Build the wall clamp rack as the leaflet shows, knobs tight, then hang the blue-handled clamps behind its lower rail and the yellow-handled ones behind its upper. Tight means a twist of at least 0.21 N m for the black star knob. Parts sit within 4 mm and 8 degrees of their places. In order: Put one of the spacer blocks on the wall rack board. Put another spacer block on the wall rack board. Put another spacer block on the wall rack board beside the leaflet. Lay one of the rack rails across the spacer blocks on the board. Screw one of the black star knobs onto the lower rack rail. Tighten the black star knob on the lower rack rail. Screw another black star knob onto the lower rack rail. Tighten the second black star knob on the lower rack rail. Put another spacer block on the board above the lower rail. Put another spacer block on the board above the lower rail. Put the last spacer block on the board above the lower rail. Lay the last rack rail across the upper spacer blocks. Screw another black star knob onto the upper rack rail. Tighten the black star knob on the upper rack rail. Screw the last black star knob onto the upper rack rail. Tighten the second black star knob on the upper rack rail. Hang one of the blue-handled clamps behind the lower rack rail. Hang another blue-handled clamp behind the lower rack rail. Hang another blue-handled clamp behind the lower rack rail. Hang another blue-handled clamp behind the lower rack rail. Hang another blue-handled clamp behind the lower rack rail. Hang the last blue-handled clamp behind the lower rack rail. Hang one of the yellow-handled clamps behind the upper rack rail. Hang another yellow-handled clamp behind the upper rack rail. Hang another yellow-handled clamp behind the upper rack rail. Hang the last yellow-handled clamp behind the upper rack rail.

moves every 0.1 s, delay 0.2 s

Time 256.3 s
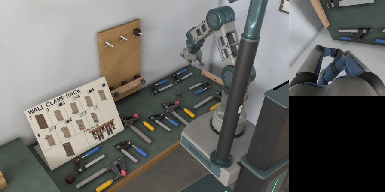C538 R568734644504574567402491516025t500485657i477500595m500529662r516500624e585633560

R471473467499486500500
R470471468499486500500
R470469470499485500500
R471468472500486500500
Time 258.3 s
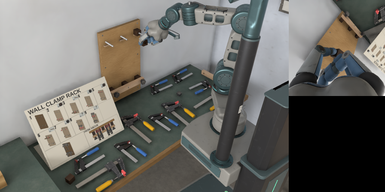C538 R497676587451575544426491433025t500485657i477500595m500529661r516500624e595622530

R473499504
R487500506
R496500503
hold
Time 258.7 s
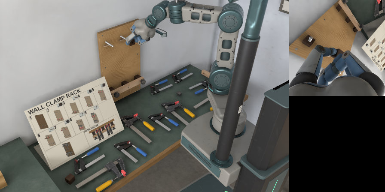C538 R485675587449575541429491430025t500485657i477500595m500529661r516500624e584622533

hold
hold
R501500500501499501500
R501500500502497505500
R501500501502495508500
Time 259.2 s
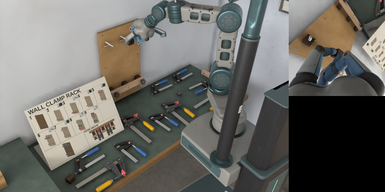C538 R485675587447574542430491429025t500485657i477500595m500529661r516500624e585622533

R501500501501496507500
hold
R498500501
R498500503
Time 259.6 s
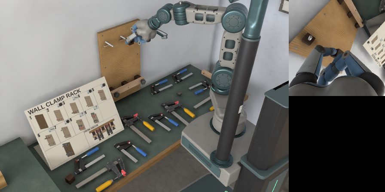C538 R485675587440569540434487426025t500485657i477500595m500529661r516500624e589622532

R498499504
R498499503
R497500502
R497500503
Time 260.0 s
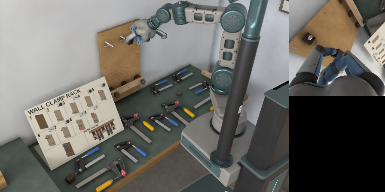C538 R484675588440569540434487426025t500485657i477500595m500529661r516500624e588622533

R497500504
R497500504
R497500504
R496499505
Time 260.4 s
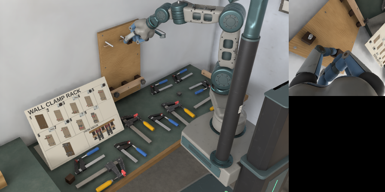C538 R482675590440569540434487426025t500485657i477500595m500529661r516500624e587622533

R496499505
R496500505
R497500504501500501500
R497500504502500501500
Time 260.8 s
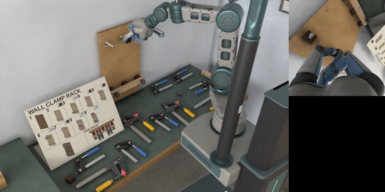C538 R481675592440569540434487426025t500485657i477500595m500529661r516500624e584622534

R497500504503500502500
R496500504504500503500
R497500504504500504500
R497500504504500504500
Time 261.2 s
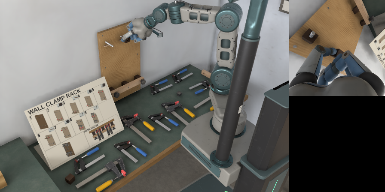C538 R479675594438566543435488425025t500485657i477500595m500529662r516500624e584622534

R497500504504500503500
R497500504503500503500
R497500503
R498500503
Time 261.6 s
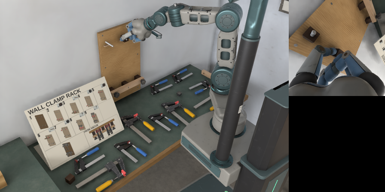C538 R478675596435561546435489425025t500485657i477500595m500529662r516500624e584622535

R498500502
R498501502
R498500502
R498500502
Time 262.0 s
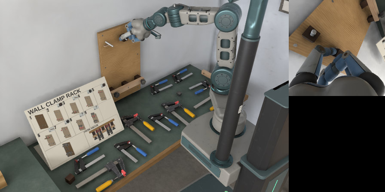C538 R477675597435560546435488425025t500485657i477500595m500529662r516500624e583623535

R498500502
hold
R499500501
R499500501
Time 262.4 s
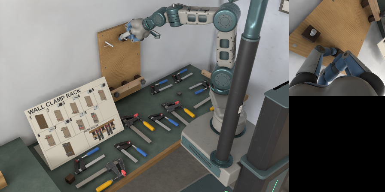C538 R476675598435560546435488425025t500485657i477500595m500529662r516500624e582623535

R499500502
R499500502
R499500501
hold
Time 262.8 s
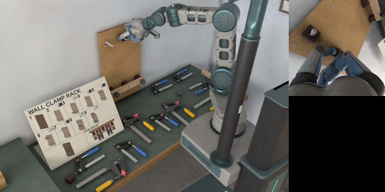C538 R476675598435560546435488425024t500486657i477500595m500529662r516500624e582623536

hold
Rt500496499m500504500
hold
Rt500496499
Rt500494501m500503500
Rt500494502m500503500
